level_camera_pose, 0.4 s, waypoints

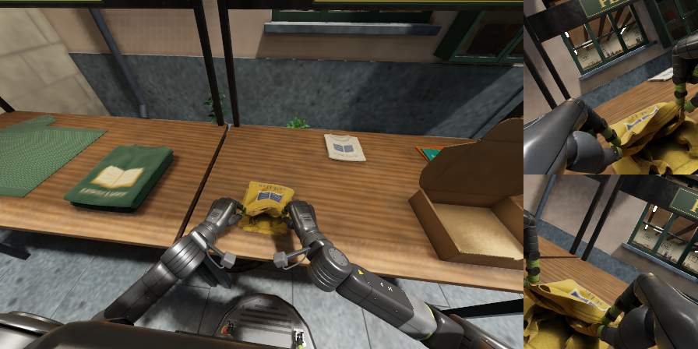R 74 505 298, -27 79 55, -2 -57 82, 0, tips 15 33 125, 17 48 124, 6 45 63, -10 43 56, -22 41 51. L -67 506 301, 39 79 47, -20 57 -79, 0, tips 15 -39 125, 20 -53 126, 7 -45 62, -10 -43 56, -22 -42 51. Base. Camera 1402, 0 73 68, 100 0 0
R518626324473579555498443582000t500500500i500500500m500500500r500500500l500500500 L483627325539579547480557421000t500500500i500500500m500500500r500500500l500500500 B500500500

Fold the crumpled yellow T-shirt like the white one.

R519627325473579554498443582001t501517495i503486494 Lt502484494i500518492m500501501
